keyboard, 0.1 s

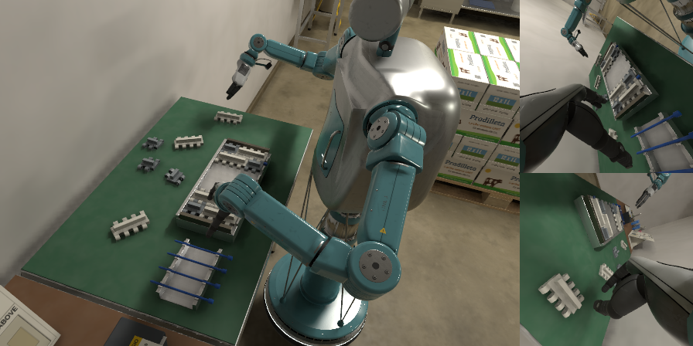R -52 792 1321, -44 89 10, -21 0 -98, 10, tips 15 29 124, 15 64 125, 6 44 75. L -59 727 631, -42 91 0, -1 -1 -100, 96, tips 15 12 123, 21 -106 124, 4 -106 125. Base. Camera 911, 6 67 74, 100 -8 0

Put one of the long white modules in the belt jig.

R> f8 x1 L> f9
